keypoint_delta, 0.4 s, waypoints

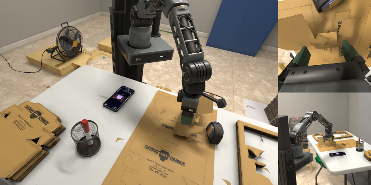R 227 452 406, 13 99 -4, -37 1 -93, 94. Camera 514, 4 66 75, 100 -7 0

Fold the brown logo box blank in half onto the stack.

R496498517492502503480502508
